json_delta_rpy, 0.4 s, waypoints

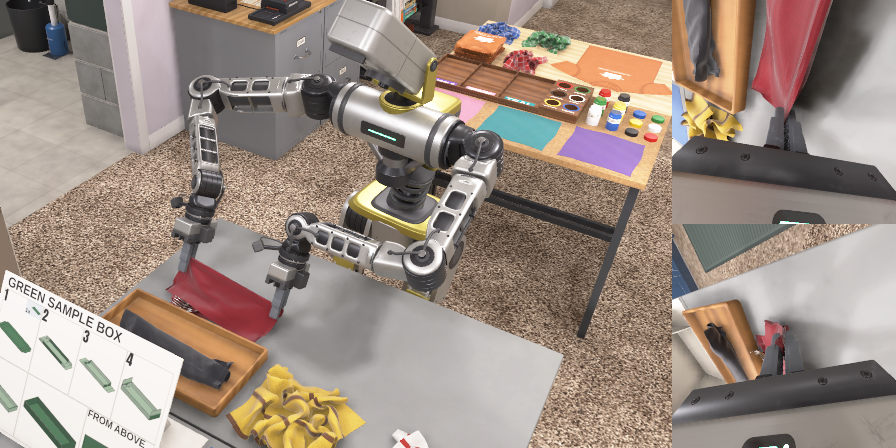R 469 -303 867, 46 2 -89, -88 -10 -46, 5. L 450 -37 858, 47 2 -88, -88 -10 -46, 3. Base. Camera 1328 688 1952, -67 -44 -59, -58 81 5

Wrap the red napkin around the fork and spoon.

{"right": {"position": {"x": -21.8, "y": -1.8, "z": -13.1}, "rotation": {"roll": 1.0, "pitch": -3.8, "yaw": 0.1}, "grip": 0.03}, "left": {"position": {"x": -21.6, "y": -1.6, "z": -7.9}, "rotation": {"roll": 1.3, "pitch": -3.8, "yaw": 0.3}, "grip": 0.02}, "base": {"forward": -0.2, "left": 0.0, "turn_left": 0.0}}
